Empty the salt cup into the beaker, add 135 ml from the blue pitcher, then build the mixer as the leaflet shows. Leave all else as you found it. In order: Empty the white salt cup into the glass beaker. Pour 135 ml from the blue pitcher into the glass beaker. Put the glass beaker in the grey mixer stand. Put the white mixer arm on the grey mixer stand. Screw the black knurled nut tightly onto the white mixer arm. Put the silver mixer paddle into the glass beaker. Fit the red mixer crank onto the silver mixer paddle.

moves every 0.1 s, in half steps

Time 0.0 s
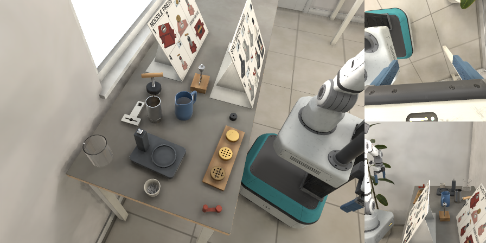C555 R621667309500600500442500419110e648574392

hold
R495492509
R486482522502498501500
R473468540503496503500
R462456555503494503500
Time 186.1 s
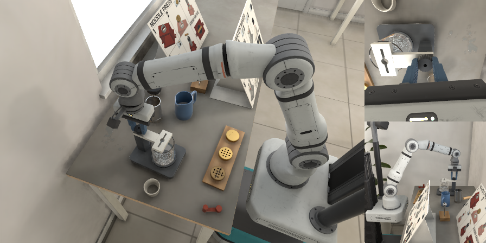C555 R465666360500600500406500535027e555586352

R501498498500530500500
R501498498500554500500
R501498498500542500500
hold
hold
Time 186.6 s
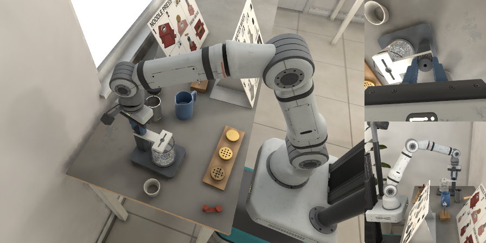C555 R465666360500600500418500557027e555586352

hold
R501498498500530500500
R501498498500556500500
R501498498500544500500
hold
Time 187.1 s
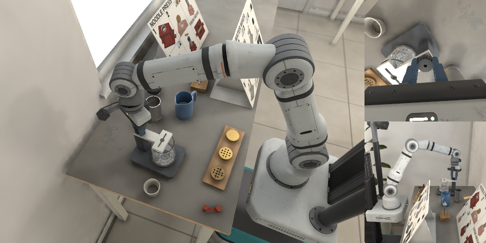C555 R465666359500600500435500576028e555586352

R503498500500506500500
hold
R503498500500506500500
R503498500500516500500
R503498500500526500500
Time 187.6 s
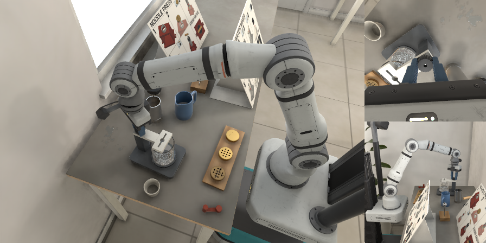C555 R465666360500600500440500580028e556586352

R503498500500522500500
hold
hold
R503498500500500500500
R503496500500498500500
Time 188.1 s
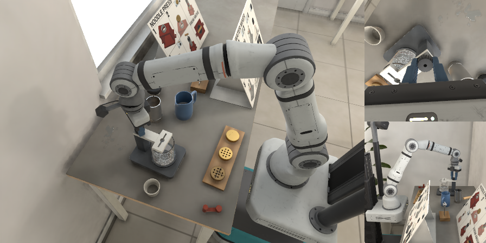C555 R465666360500600500446499584028e556586352

hold
hold
R503496500500498500518
R503498500
hold
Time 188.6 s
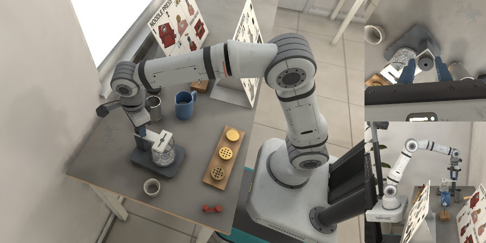C555 R466666360500600500445499583044e556586352

hold
hold
hold
hold
hold
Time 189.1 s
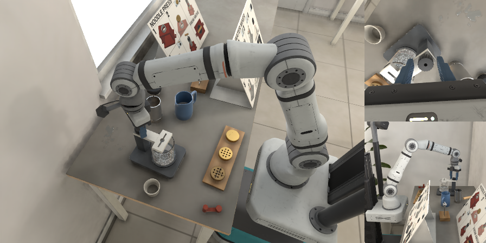C555 R465666360500600500445499583046e556586352

R500480500
R502460501
R509448511500498500500
R516448525500494500500
R530466548500488500500
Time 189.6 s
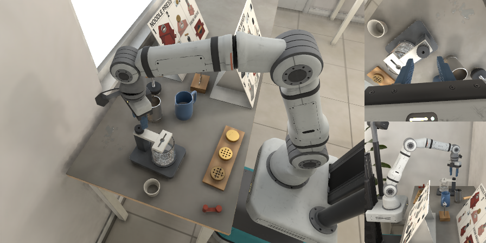C555 R468655363500600500442499582046e559584352

R541484565500484500500
R549498575498482499500
R553502573500482500500
R554502575501482498500
R553498576501482498500
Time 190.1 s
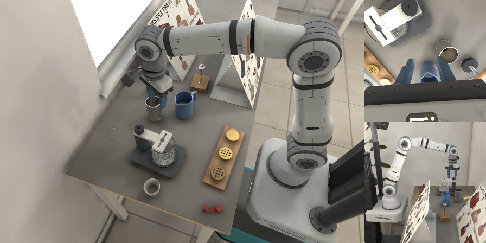C555 R481655383500600500430500571046e569580357

R550500579500482500500
R550500579500482500500
R550500579501482498500
R550500576501480498500
R549500575500480500500
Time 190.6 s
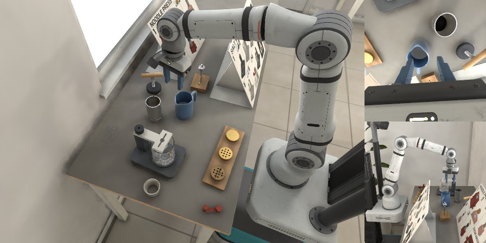C555 R494655403500600500418500557046e576578362

R549500575500482500500
R547502576501482498500
R549500578501482498500
R550500576501482498500
R551500575502482501500
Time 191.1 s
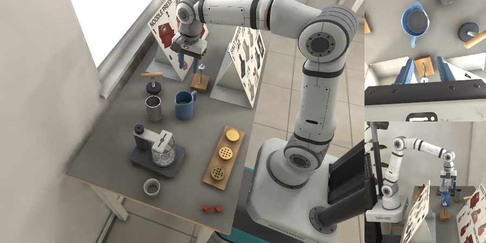C555 R507655423500600500410500543046e579578367

R550502576502482501500
R549508578501484498500
R546524575501488498500
R541538565
R534538549500498500500
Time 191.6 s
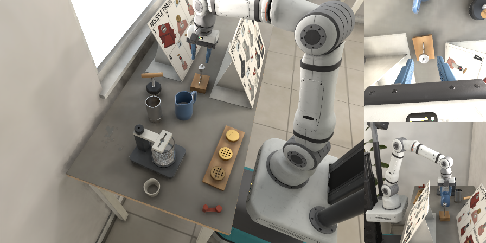C555 R519661442500600500406500533046e580580374

R523532531
R511518515
hold
R500500500
hold
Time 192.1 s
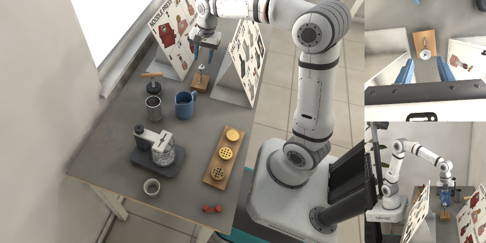C555 R521664445500600500406500533046e580581377

R500500500
R500508500500498500500
R500520500500496500500
R500532500500494500500
R500538497500494500500
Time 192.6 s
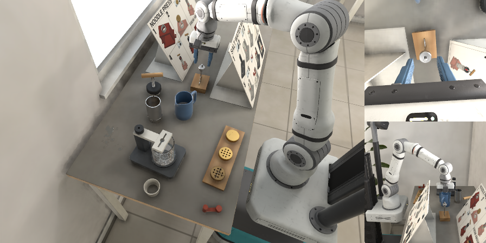C555 R521669445500600500405500530046e579581377

R500536497500494500500
R501526498
R500516500
R500510500
hold
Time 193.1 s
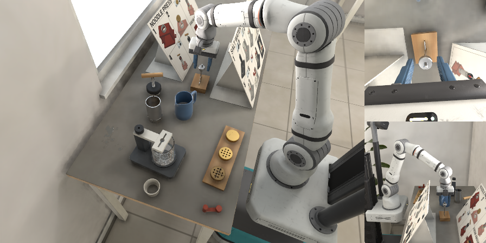C555 R521675445500600500404500528046e578582379

R500502500
hold
hold
R500498500500500500460
R500498500500500500460
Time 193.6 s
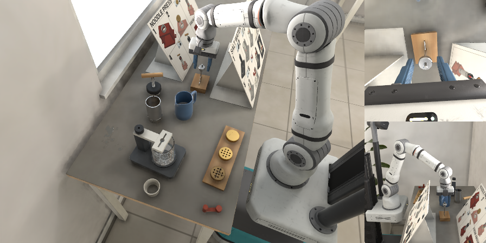C555 R521675445500600500404500528046e578582379

R500500500500500500460
R500500500500500500460
hold
hold
hold
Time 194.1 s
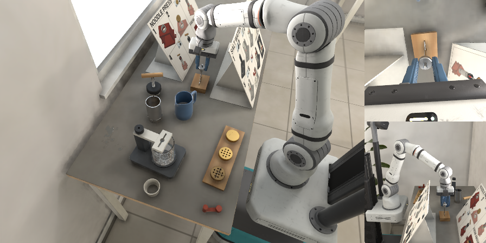C555 R521675445500600500404500528027e578582379

hold
hold
hold
R501496498
R501492498
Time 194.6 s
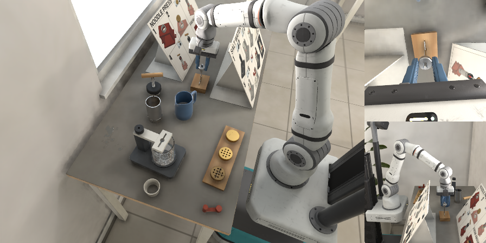C555 R521674445500600500404500528027e578582379

R500486500
R500480500
R500476500
R501472498
R500466500
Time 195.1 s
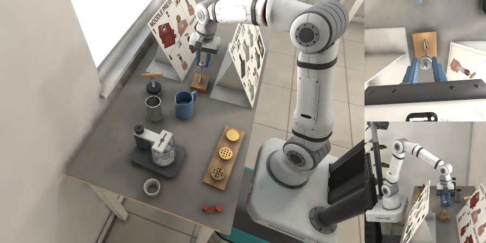C555 R521669445500600500404500528027e579581377

R500460500
R500452500
R498450499
R498464499
hold
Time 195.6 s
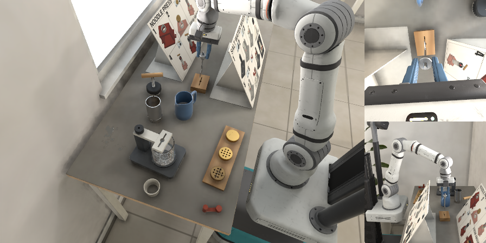C555 R521658444500600500404500528027e581580375

hold
hold
R498482496
R495462490
R490440484
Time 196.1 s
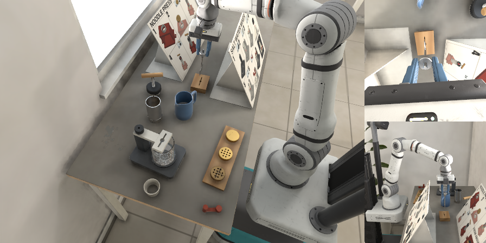C555 R520653443500600500404500528027e581580374

R486428477
R482430469
R482444457
R478466443500502500500
R474484429500504500500
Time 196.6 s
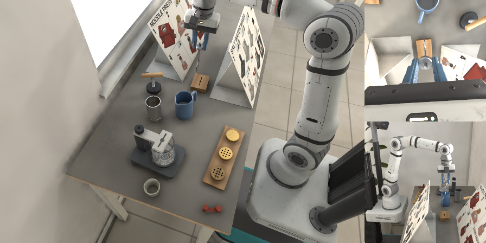C555 R515639432500600500404500529027e583578369

R472492422500504500500
R474494421500504500500
R474492421500504500500
R472492422499506502500
R471492421
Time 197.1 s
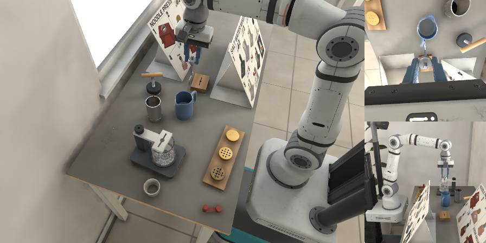C555 R508638411500600501406500533027e586576360

R471492421498504499500
R471490418500504500500
R469492417499504502500
R469494417499504502500
R468494418498504499500
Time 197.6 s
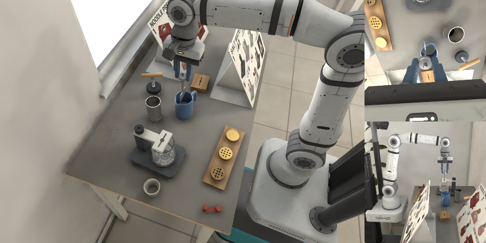C555 R500636389500600501407500536027e587575355

R468494418498504499500
R468492418499506502500
R469494420
R471498421500504500500
R469500420500504500500
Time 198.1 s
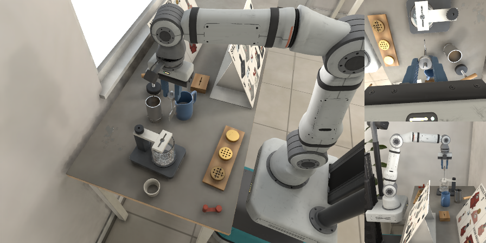C555 R491635368500600501408500540027e584575352

R469500420
R471504424499502502500
R472512432
R477520453
R487524475
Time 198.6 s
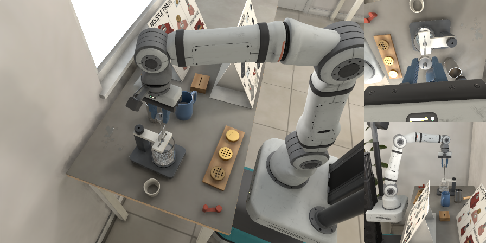C555 R484638351500600501409499541027e578577349

R497520492
R500512497
R500506500
hold
hold
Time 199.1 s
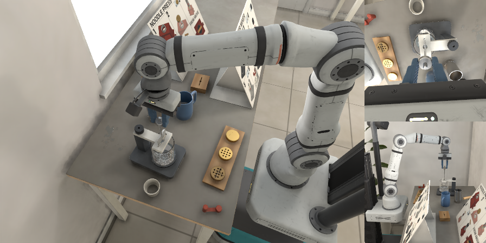C555 R484641350500600500409499541027e578577348

hold
R502500501
R503502503
R503504500
R503504500
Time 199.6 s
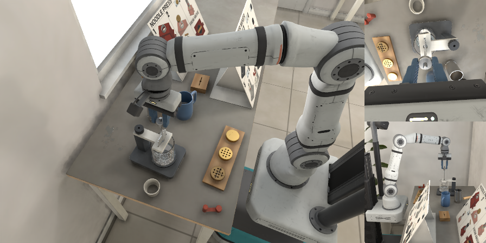C555 R485642351500600500409500541027e578577348

R500504500
R499504502
R500508500
R500510500
R500510500
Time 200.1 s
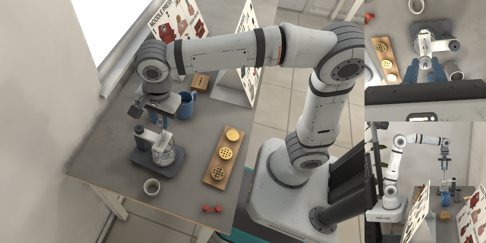C555 R484644351499600500409499541027e578577348

R500510500
R500506500
R500502500
hold
hold
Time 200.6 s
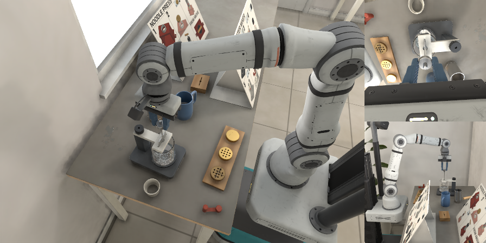C555 R484645351500600500409500541027e577577348

R500506500
R503514500
R502522501
R502526501
R499530502
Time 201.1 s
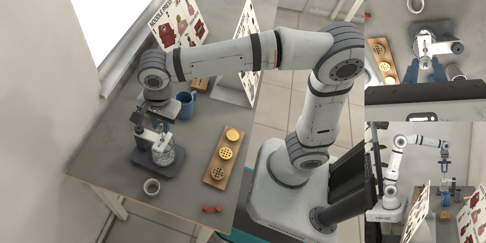C555 R484650351500600500409499541027e577577348

R499532502
R500532500
R501532498
R501530498
R501526498
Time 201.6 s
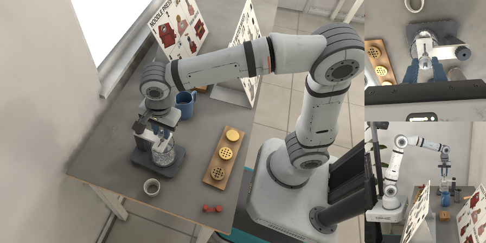C555 R484659351500600500409499541027e575577348

R498522499
R498516499
R500512500
R503506500
hold
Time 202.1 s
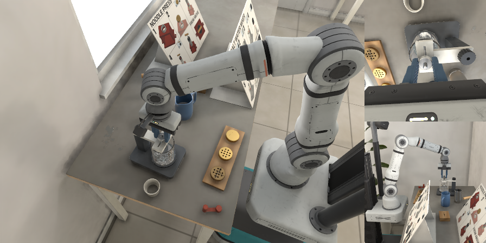C555 R484663351500600500409500541027e574578348

hold
hold
hold
hold
hold
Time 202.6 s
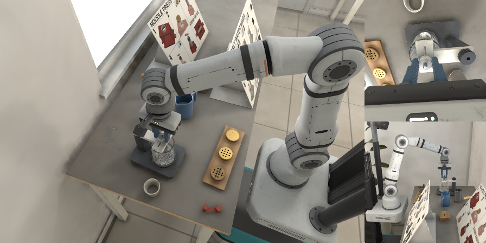C555 R484663351500600500409499541027e574578348

hold
hold
hold
hold
hold
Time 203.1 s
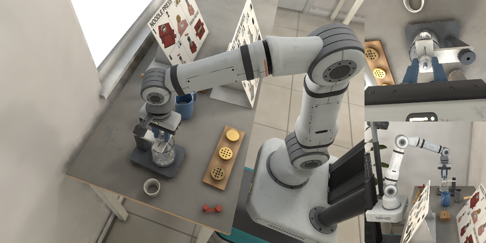C555 R484663351500600500409499541027e574578348

hold
hold
hold
hold
hold
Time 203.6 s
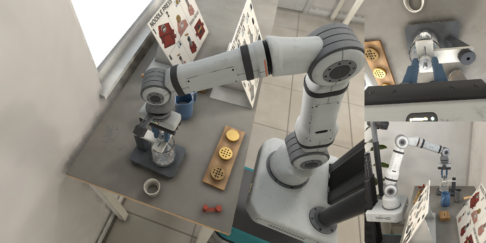C555 R484663351500600500409499541027e574578348

hold
hold
hold
hold
hold
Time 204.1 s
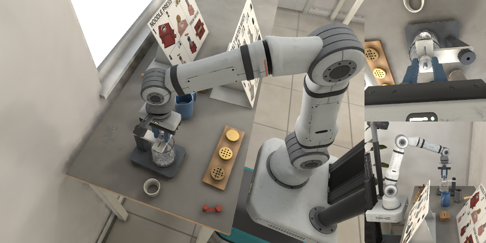C555 R484663351500600500409499541027e574578348

hold
R498500499
R498502499
hold
R502504501
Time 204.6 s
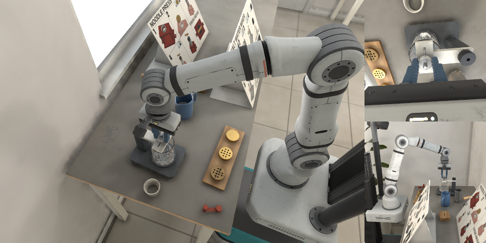C555 R484663350500600500409500541027e574578348

R502504501
R500504500
R500506500
R500506500
R500506500
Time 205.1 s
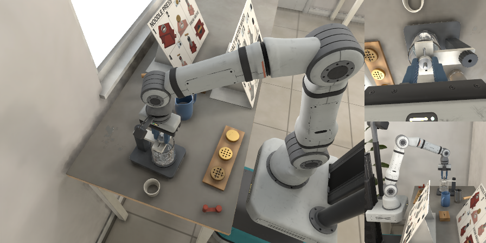C555 R484665351500600500409499541027e574578348

R500506500
R500506500
R500506500
R500504500
R500504500
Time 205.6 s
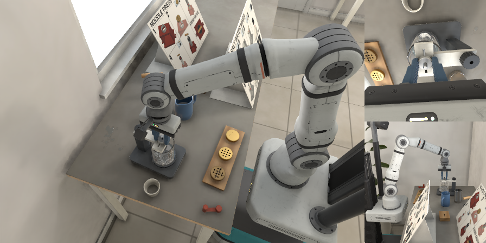C555 R484666351500600500409500541027e573578348

hold
hold
hold
hold
hold
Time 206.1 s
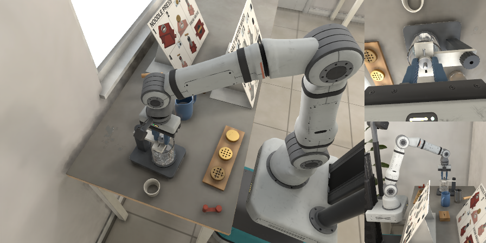C555 R484666351500600500409500541027e573578348

hold
hold
hold
hold
hold
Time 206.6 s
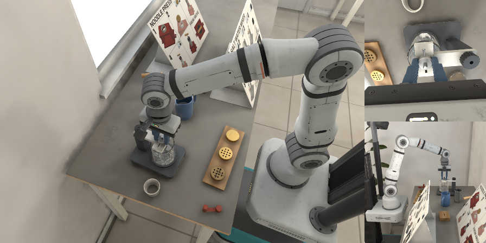C555 R484666351500600500409500541027e573578348

hold
hold
hold
hold
hold
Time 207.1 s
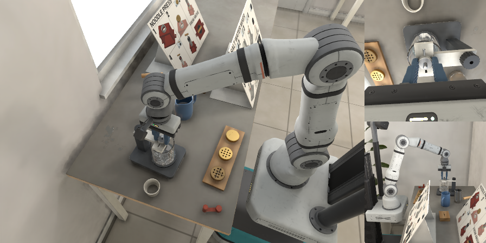C555 R484666351500600500409500541027e573578348

R500504500500500500515
R500502500
R500500500
hold
hold
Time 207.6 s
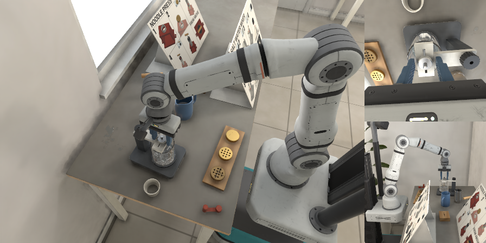C555 R484666351500600500409500541042e573578348

hold
hold
hold
hold
hold
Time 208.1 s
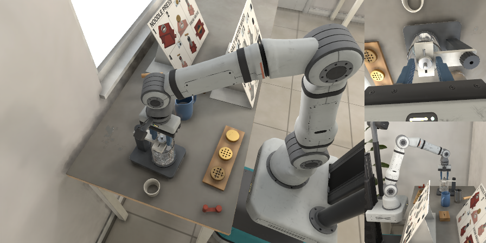C555 R484666351500600500409500541042e573578348

hold
R500482500
R501464498
R505452494500494500500
R509454489500488500500
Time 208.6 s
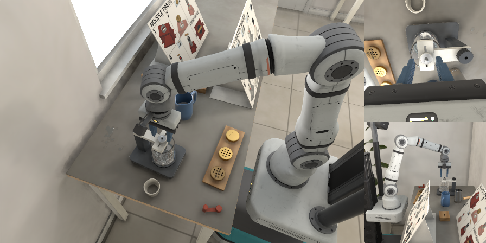C555 R485659350499600500408499539042e575578348

R519474482500478500500
R527494476500468500500
R528504471500462500500
R528508471501462498500
R529508470501462498500
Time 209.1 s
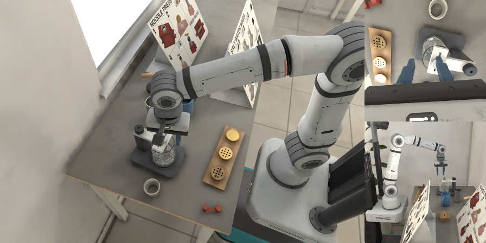C555 R491658343500600501400500509042e581576347

R529506470498462499500
R531506471498462499500
R531508471500464500500
R531508471500464500500
R531508471500462500500
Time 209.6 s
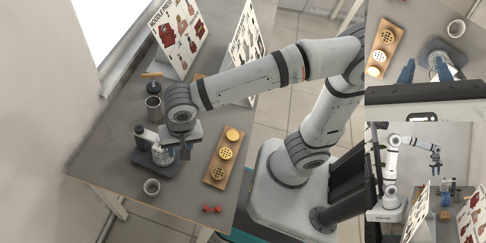C555 R499660335500600501403500475042e588575346

R531508471500462500500
R529508470500464500500
R531508471498464499500
R529510473498462499500
R529514470500462500500
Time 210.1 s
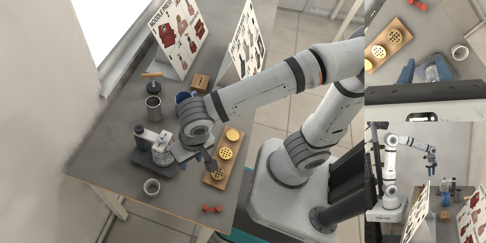C555 R507663327500600500418500443042e594574346

R529518470500462500500
R529522470500462500500
R532524470498464499500
R532522470498464499500
R531522471500462500500
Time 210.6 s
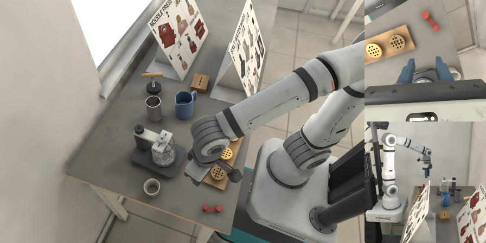C555 R515668319500600500442500419042e597573345

R529524470500462500500
R529524470500462500500
R529524470500464500500
R531524471498464499500
R529524470498462499500
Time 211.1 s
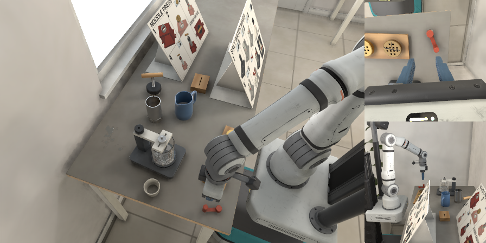C555 R523675311500600500473500404042e599573345

R529526473500462500500
R528536474500466500500
R525548477500470500500
R517548483500476500500
R512540489498484499500
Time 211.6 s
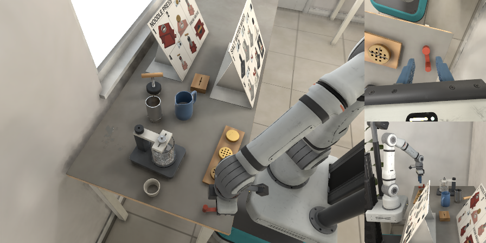C555 R530686305500600501500501400042e597574343

R507524495498492499500
hold
hold
hold
R500506500
